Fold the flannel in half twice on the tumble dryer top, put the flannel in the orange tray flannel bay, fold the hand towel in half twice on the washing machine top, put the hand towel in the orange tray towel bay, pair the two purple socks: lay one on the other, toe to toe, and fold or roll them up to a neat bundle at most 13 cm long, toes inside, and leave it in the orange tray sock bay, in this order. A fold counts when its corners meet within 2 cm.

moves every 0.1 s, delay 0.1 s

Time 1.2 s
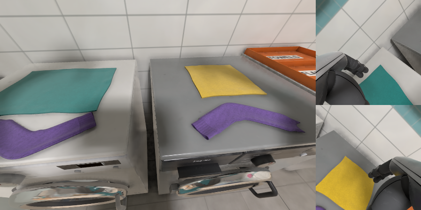C545 R561495307500600500498500600096t515488623i521606624m504606625e609498263 L447493306500600500502500400096t515512623i521394624m504394625e396494265 E499545

hold
E490499
E466496
E433493
E401490
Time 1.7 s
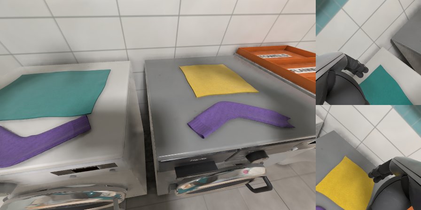C544 R552495314500600500486500599096t515488623i521606624m504606625e604499276 L438494299500600500514500401096t515512623i521394624m504394625e393494252 E492544

E382487
E378487
E393488
E422492
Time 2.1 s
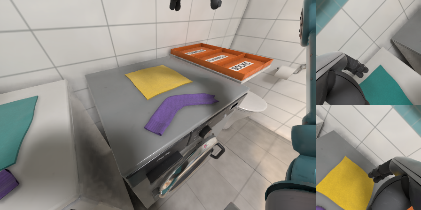C541 R505496328500600500440500580096t515488623i521606624m504606625e569500321 L412495261500600500560500420096t515512623i521394624m504394625e396495197 E463541

hold
hold
hold
hold
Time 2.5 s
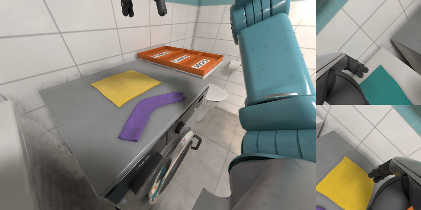C540 R490497328500600500428500570096t515488623i521606624m504606625e554500330 L409495247500600500571500430096t515512623i521394624m504394625e402495182 E454540

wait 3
E505499
E523496
E552492
E584488
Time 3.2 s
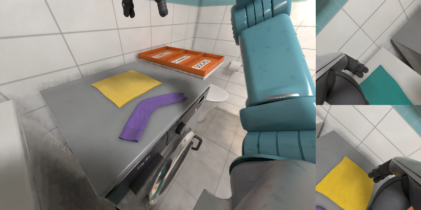C539 R495497328500600500432500573096t515488623i521606624m504606625e559500327 L410495252500600500568500426096t515512623i521394624m504394625e399495187 E457540

E613484
E636481
E650479
E655478
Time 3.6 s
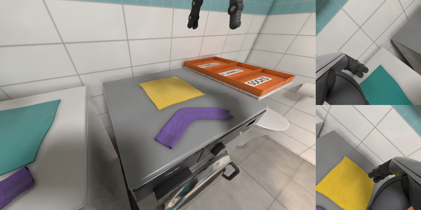C535 R542498317500600500475500597096t515488623i521606624m504606625e599502286 L431497291500600500525500403096t515512623i521394624m504394625e391497238 E485536

E649478
E634481
E611484
E580489
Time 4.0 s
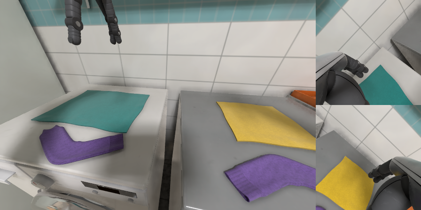C530 R586500274500600500537500593096t515488623i521606624m504606625e613504215 L481499318500600500462500407096t515512623i521394624m504394625e418499300 E522530

E546493
hold
hold
hold
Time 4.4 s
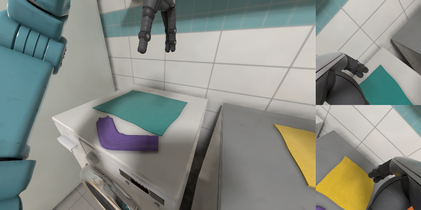C528 R594501254500600500556500583096t515488623i521606624m504606625e608504191 L500499320500600500444500417096t515512623i521394624m504394625e435500315 E534529

hold
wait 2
E497501
E479507
E449518
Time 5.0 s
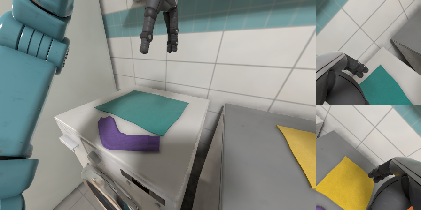C529 R594501256500600500555500584096t515488623i521606624m504606625e609504193 L499499320500600500445500416096t515512623i521394624m504394625e433499314 E533529

E417528
E396535
E395535
E414529
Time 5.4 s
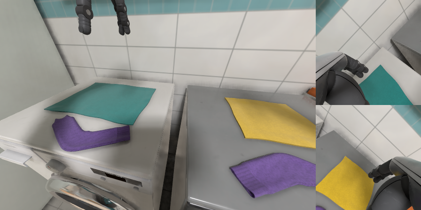C536 R576498291500600500519500598096t515488623i521606624m504606625e614501238 L464496314500600500481500402096t515512623i521394624m504394625e405496283 E511537

E447518
hold
hold
hold
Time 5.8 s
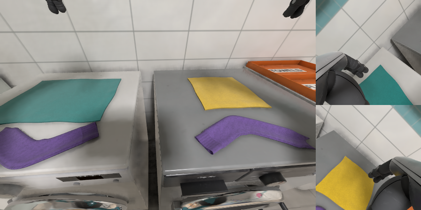C540 R563497304500600500500500600096t515488623i521606624m504606625e610500260 L449495307500600500499500400096t515512623i521394624m504394625e397495266 E500540

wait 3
B500499500
B500493501
B501483502
B501472503
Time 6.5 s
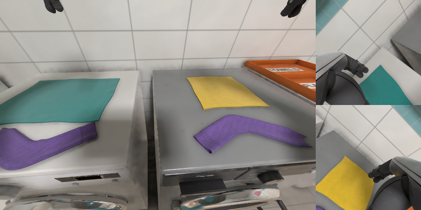C540 R563497304500600500500500600096t515488623i521606624m504606625e612500260 L449495306500600500500500400096t515512623i521394624m504394625e399495266 E500540

B501461504
B502452505
B502445505
B502440506
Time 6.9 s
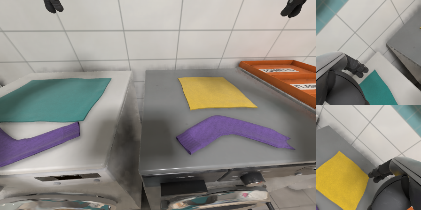C540 R563497304500600500500500600096t515488623i521606624m504606625e613500260 L449495306500600500500500400096t515512623i521394624m504394625e400495266 E500540

B503436506
B503435507
B503436507
B502438506
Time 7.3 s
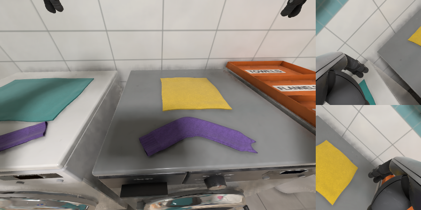C540 R563497304500600500500500600096t515488623i521606624m504606625e613500260 L449495306500600500500500400096t515512623i521394624m504394625e400495266 E500540

B502443505
B502449505
B502458505
B501467504
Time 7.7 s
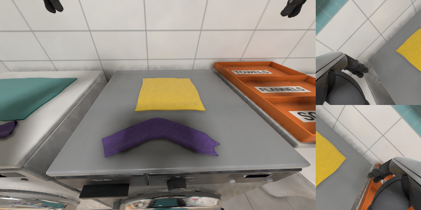C540 R563497304500600500500500600096t515488623i521606624m504606625e612500260 L449495306500600500500500400096t515512623i521394624m504394625e399495266 E500540

B501478502
B500489501
hold
hold
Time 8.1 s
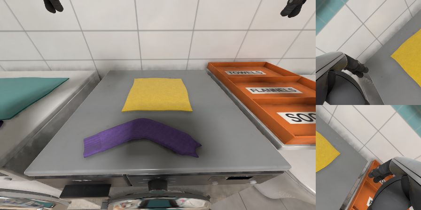C540 R563497304500600500500500600096t515488623i521606624m504606625e610500260 L449495306500600500500500400096t515512623i521394624m504394625e397495266 E500540

hold
hold
hold
hold
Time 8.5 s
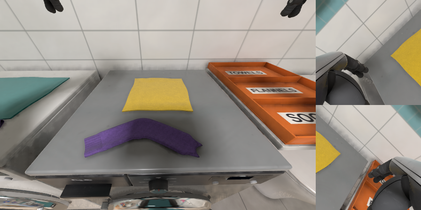C540 R563497304500600500500500600096t515488623i521606624m504606625e610500260 L449495306500600500500500400096t515512623i521394624m504394625e397495266 E500540

R497501506t500503501i500497501m500497500 L502501506t500497501i500503501m500503500
R493502513t500508501i500492501m500491500 L505503513t500492501i500508501m500509500
R489504522t500511501i500489501m500488500 L508506522t500489501i500511501m500512500
R486505529t500511500i500488500m500488500 L510508528t500489500i500512500m500512500
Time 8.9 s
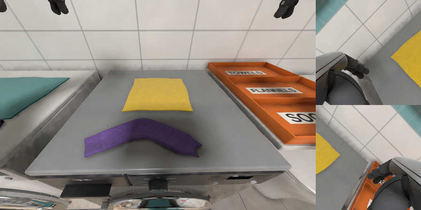C540 R560498310500600500500500600087t515495625i521597626m504598625e607500263 L450496312500600500500500400088t515505625i521402626m504402625e399496268 E500540

R483508535t500511500i500489500m500488500 L512511534t500489500i500511500m500512500
R481512539t500512500i500489500m500488500 L513514538t500488500i500511500m500512500
R480514540t500513500i500488500m500488500 L513517540t500487500i500512500m500512500
R481516539t500512500i500489500m500488500e481502517 L514517539t500488500i500511500m500512500
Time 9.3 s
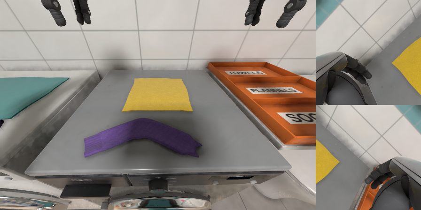C540 R553502325500600499500501600059t515509624i521584626m504584625e599500271 L456502327500600499500499400059t515491624i521416626m504416625e406498275 E500540

R482518538t500511500i500488500m500488500 L514518538t500489500i500512500m500512500e516506513
R483520538t500509500i500495500m500495500 L514521537t500491500i500505500m500505500
R483522537t500502500i500495500m500495500 L513523536t500498500i500505500m500505500
R482523537t500502500 L513526535t500498500
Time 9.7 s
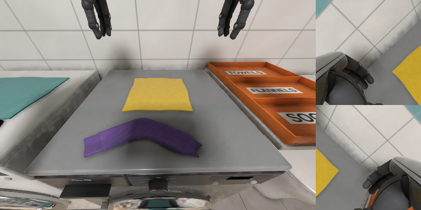C540 R545510342500600499500501600038t515520624i521574626m504574625e591502278 L462510343500600499500499400039t515480624i521426626m504426625e413501281 E500540

R482524536i500497500m500498500 L512526534i500503500m500502500
R482526534t500509498i500493498m500497499 L512526532t500490498i500507498m500503499
R482528533t500501500i500499500m500499500 L511527532t500499500i500501500m500501500
R482530532t500501500i500501500m499500500 L511529531t500499500i500499500
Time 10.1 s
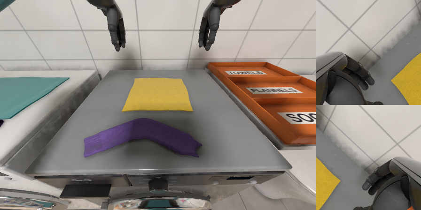C540 R537521356500600499500501600029t515524624i521568625m504570625e581507285 L467522357500600499500499400029t515475624i521432625m504430625e421507287 E500540

R484532530m500501501e480511512 L510531529t500503501m500499501
R486534528m500501500 L510533526m500499500
R488535525 L510536523
R489538522 L510539522
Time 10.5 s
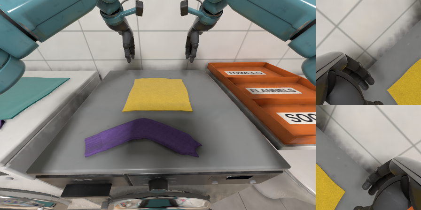C540 R531536369500600499500501600033t515523624i521571625m504572625e573514291 L471536369500600499500499400034t515478624i521429625m504429625e428515292 E500540

R490536519 L508536519
R491531515 L507530514e509512506
R494523511 L505523510
R496517508 L505516507
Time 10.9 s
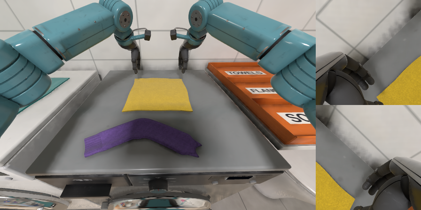C540 R528549375500600500500500600034t515523624i521571625m504572625e568521294 L474549375500600499500499400034t515478625i521429625m504428625e432520294 E500540

R498509504 L503508503
hold
hold
hold
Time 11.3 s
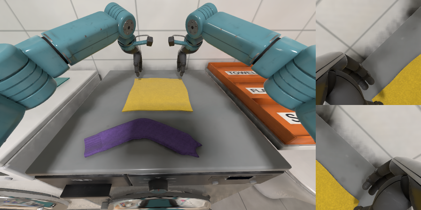C540 R527551376500600500500500600034t515523624i521571625m504572625e568522294 L475551376500600500500500400034t515478625i521429625m504428625e433521294 E500540

R499506501 L499507503
R498513503 L498514507
R496518504500499500500 L498519508500499500500
R496518503 L498517507
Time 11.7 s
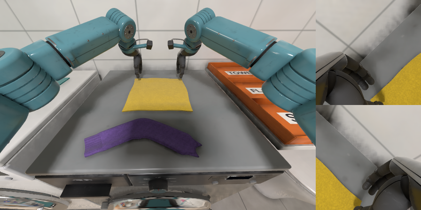C540 R526556377500600500500500600034t515523624i521571625m504572625e567524295 L474556378500600500500500400034t515478625i521429625m504428625e433524295 E500540

R497511501 L499510504
hold
R500500500
hold
hold
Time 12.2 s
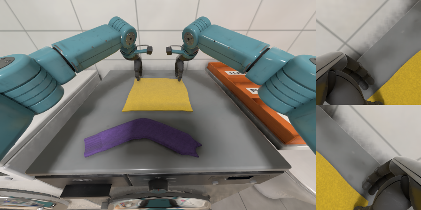C540 R526559378500600500499500600034t515523624i521571625m504572625e567526295 L474559379500600500501500400034t515478625i521429625m504428625e434526295 E500540

R500501500 L500502500
R500503500 L500503500
R500504500 L500504500
R500503500 L500503500
R500503500 L500503500
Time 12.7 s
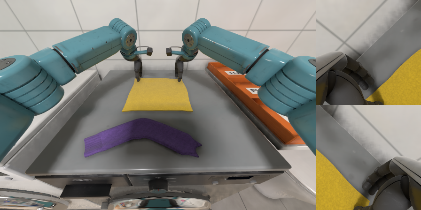C540 R526560378500600500499500600034t515523624i521571625m504572625e568527295 L474560379500600500501500400034t515478625i521429625m504428625e433526295 E500540

R500504500t500499500 L500504500
R500504500 L500504500
R500504501
R500504501
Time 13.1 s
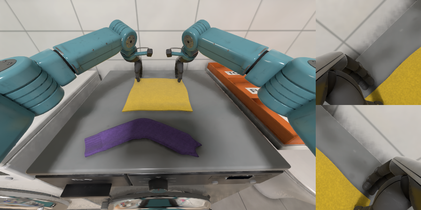C540 R526560378500600500499500600033t515523624i521571625m504572625e568527295 L474560379500600500501500400034t515477624i521429625m504428625e433527296 E500540

L500504501
Rt500499501
hold
Rt500498501 Lt500501500
hold
R500505501t500502500i500498500m500497500 Lt500497500i500502500m500503500
R500505501499500500500t500505500i500495500m500495500 L500504501498500500500t500496500i500505500m500505500
R500504501497500500500 L500504501497500500500
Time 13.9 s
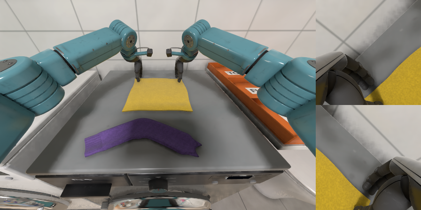C540 R526560378500600500499500600032t515523625i521570625m504570625e567527296 L474561379500600500501500400032t515477624i521430625m504430625e434527296 E500540

R500504502496500499500t500505500i500495500m500495500 L500504502497500500500t500496500i500505500m500505500
R500504502497500499500t500506500i500495500m500495500 L499504502497500500500t500496500i500505500m500505500
Ri500495500m500495500 Lt500495500i500505500m500505500
Rt501506500i500495500m500495500 Lt500495500i500505500m500505500
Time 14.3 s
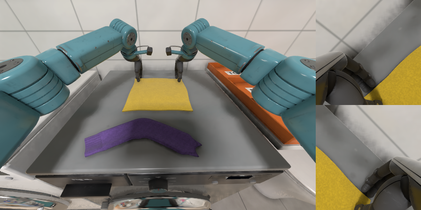C540 R526561378500600495499505600022t515527625i521564625m504564625e564526296 L474561379500600495500495400024t515474624i521436625m504436625e437526296 E500540

R500504501500500500500t500506499i500495500m500495500 Lt500495500i500505500m500505500
Rt500507499i500495500m500495500 Lt501494500i500505500m500505500
Rt500503500i500494500m500495500 Lt501494500i500505500m500505500
Ri500493500m500495500 Lt500493500i500506500m500505500
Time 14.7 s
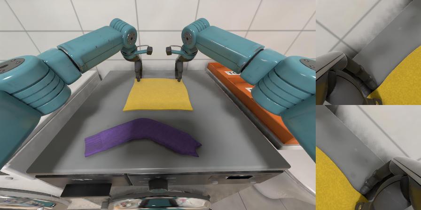C540 R525561378500600495499505600015t514530625i521560626m504559626e564526296 L474561379500600495500495400015t515472625i521441626m504441626e437526296 E500540

Rt501502499i500492499m500494500 Lt500498499i500507499m500506499
Ri500490498m500494499 Li500508499m500506499
Ri500495498m500494499 Li500508499m500506500
Rm500494499 Li500508499m500505500
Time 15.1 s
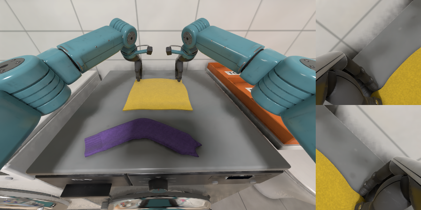C540 R526560378500600495499505600011t515528625i522556627m504553626e564526296 L474561379500600495500495400011t515472625i522445627m504447625e437526296 E500540

Rm500495500 Li499503499m500505500
Rt501506499i499494498m500500499 Lt501494499i499506498m500502499
R501505501t501510498i499492498m500499499 Lt501489498i499507498m500503498
Rt501513497i499490497m501498498 L499505501t501486497i499507497m500503497
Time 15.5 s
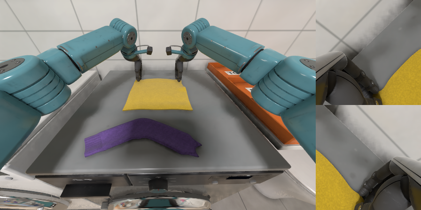C540 R526561378500600495499505600009t515528625i522555626m504550625e564526296 L474561379500600495500495400006t515472625i521452625m504450626e437526296 E500540

Lm500504498
hold
Rt501508498i499494498m500498499
R500504500 L499504501
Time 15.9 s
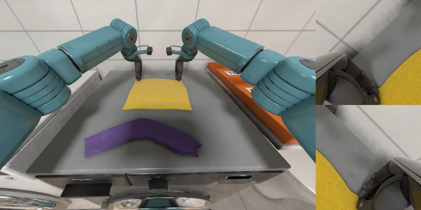C540 R526561378500600495499505600000t515535624i521550625m505549625e564527296 L474561379500600495500495400000t515465624i520456623m504452625e437526296 E500540

hold
Lt501493498
Rt501507498i499494498m500497499 Lt501491497i500503499m501503498
Rt501512496i499490496m500495498 Lt502485495i500507497m501505497
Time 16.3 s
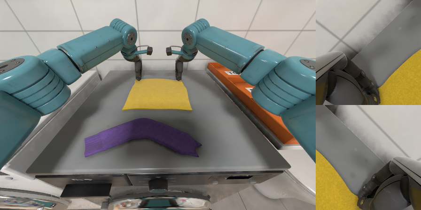C540 R526561378500600495499505600000t516539623i521548624m504548624e564527296 L474561379500600495500495400000t515465623i520456623m504452625e437526296 E500540

Rt501513495i499489496m500495498 Lt502483494i499509496
Rt501513495i499489495m500496498
Rm500497498 L499503501t502485495m500505498
R500500500500500500500t502512496i500489495m500497499 L499500501501500500500i496506497
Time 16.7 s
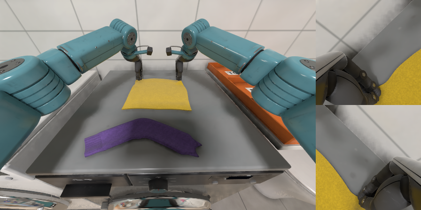C540 R526561378500600495499505600000t514542622i518546624m504544623e564527296 L474561379500600495500495400000t515461622i523458623m505454624e437526296 E500540

R500496500501501500500 L499495500502500501500t502486495m500505498
R500489498503501500500m501497499 L499489498503500501500t502486495m500505498
R500483496504500500500t503513495m501496499 L500484495504500500500i498510495
R500481494504500500500i502488495 L500482492504500500500
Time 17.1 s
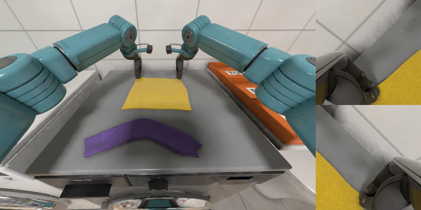C540 R526557377500600499500501600000t514542622i517547624m504544624e567525295 L474557378500600499500499400000t513458622i520456623m504456624e434525295 E500540

R500482492503500500500 L500483491503500500500t504487495
R500505502499500500500t503514495m500496498 L500505503499500500500
Ri500492496m500501498 L500512506
hold
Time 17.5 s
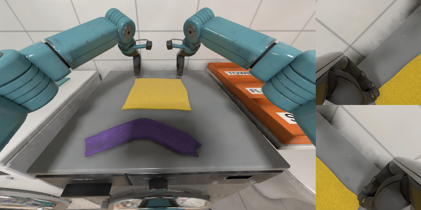C540 R525556377500600499500501600000t514542622i520545624m504543624e567525295 L474556378499600499500499400000t513457622i520457623m504457623e433525295 E500540

Rt503514495 Li499505497m501499499
hold
R500501500t503511495i499493496m500499499 Lt504490496i500504498m501499499
R500501499t502497500i500508502m500510502 L501502500t503503500i501492502m499489502
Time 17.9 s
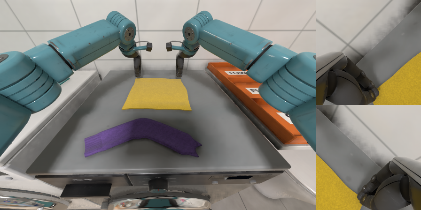C540 R525556377500600499500501600000t514545622i521547624m504547623e567525295 L474556377499600500500500400000t513456621i520455624m504454623e433524295 E500540

R501499496t501477503i502526503m499524503 L502500497t502522503i501477503m499476504
R501500494t501471504i502535502m499535503 L502500495t502530503i502464502m499467502
R501501493t500470502i500523500m500525501 L502501494t501530503i500474501m501476501
R500502493i498515498m501515499 L502501494500500499500i500482499m501485499
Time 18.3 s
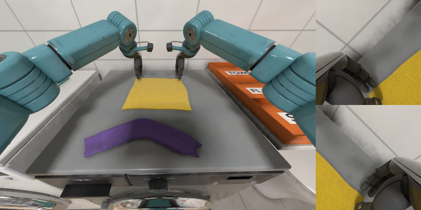C540 R526556374500600500500500600042t516520625i523578627m503578627e570525294 L475556376499600500500500400042t515481624i522424626m504424626e431525295 E500540

R501502493 L503501494t500508500i499493499m501493499
R500503493i499504499 L502503495
R500505494 L501505497499500500500m500498500
R500506497499500500500 L500506499
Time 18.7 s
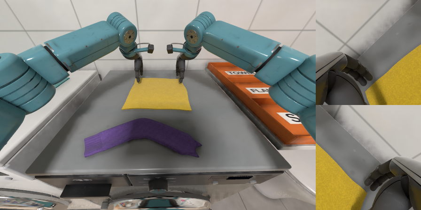C540 R526557372500600500500500600056t515511624i521583625m504582625e573526294 L476557374500600500500500400056t515489625i521418626m504418625e429525295 E500540

R500507499 L501506499499500500500
R499505499 L500505499499500500500
R499504499 L500504500
L500502500
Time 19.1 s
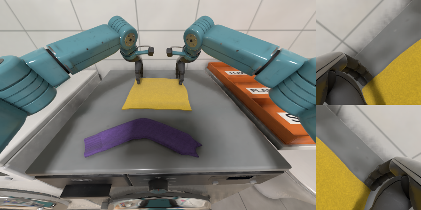C540 R526559371500600499500501600057t515511624i521583625m504583625e574527294 L476559373500600498500498400057t515489624i521417626m504417625e429526295 E500540

L501501500
hold
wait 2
R500502500 L500502500
R500503500 L500504500
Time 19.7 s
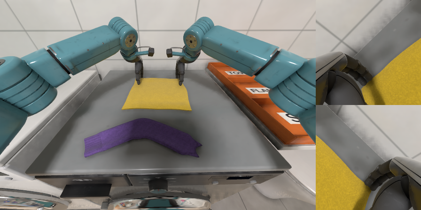C540 R526560371500600499500501600057t515511624i521583625m504583625e574527294 L476560373500600498500498400057t515489624i521417626m504417625e429527295 E500540

R500504500 L500505500
R500505500 L500505500
R500506500499500500500m500501500 L500505500
hold
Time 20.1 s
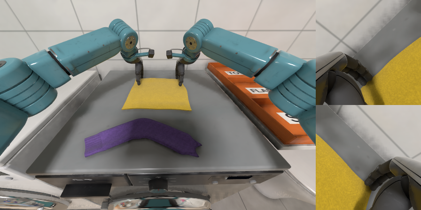C540 R526560371500600499500501600057t515511624i521583625m504583625e574528295 L476560374500600499500499400057t515489624i521417625m504417625e429527296 E500540

L500505500
Lt500501500
Li500499500
hold
Rt500499500
hold
Rt500504500i500496500m500497500 Lt500496500i500504500m500504500
Rt500505500i500495500m500495500 L500506500t500495500i500505500m500505500
hold
Rt500505500i500495500m500496500 Lt500495500i500505500m500505500
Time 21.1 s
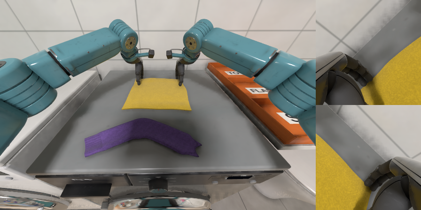C540 R526560371500600499500501600051t515514624i521580625m504579625e574528295 L476560374500600499500499400051t515487624i521421625m504421625e429527296 E500540

R500506501t500504500i500495500m500496500 L499505501i500505500m500505500
Rt500504500i500495500m500496500 Lt500496500i500505500
Rt500504500i500495500m500496501 Lt500496500i500505500m500504501
Rt500504500i500495500m500496501 L500506500t500495500i500505500m500504501
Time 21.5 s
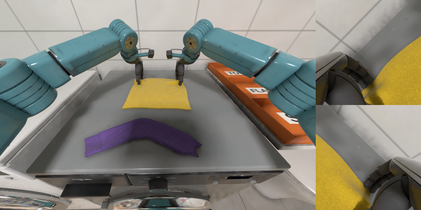C540 R526560371500600499500501600044t515516624i521576625m504575625e574528295 L476560374500600499500499400044t515484625i521426625m504426625e429527296 E500540

Rt500504500i500495500m500496501 Li500505500m500504501
Rt500504500i500495500m500495500 Lt501495500i500505500m500505500
R500505500t500505500i500495500m500495500 Lt501495500i500506500m500505500
Rt500505500i500495500m500495500 Lt501494500i500506500m500505500
